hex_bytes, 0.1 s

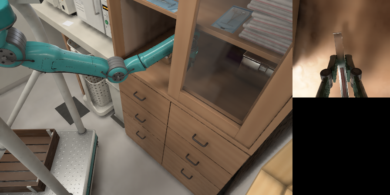R 255 761 925, 19 96 22, 84 -4 -55, 14. Camera 817, 0 75 66, 100 0 0

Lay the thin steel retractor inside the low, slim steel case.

74D81A7837487D696CFFF
